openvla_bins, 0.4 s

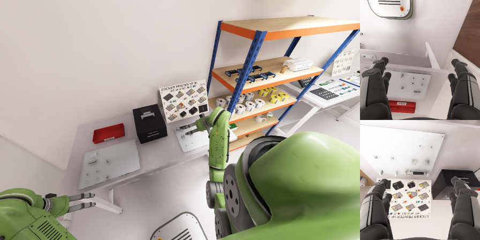R 101 41 741, -26 20 94, -89 33 -32, 126, tips 18 -74 147, 18 74 147, -18 74 147, -18 -74 147. L -453 377 506, -6 60 80, -89 33 -32, 126, tips 18 74 147, 18 -74 147, -18 -74 147, -18 74 147. Base. Head -27 46. Camera 779, 0 -69 -72

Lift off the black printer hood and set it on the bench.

128 128 129 128 128 128 255 128 128 128 128 128 128 128 128 128 128 128 128 128 128 129 128 128 128 255 128 128 128 128 128 128 128 128 128 128 128 128 211 112 119 128 128
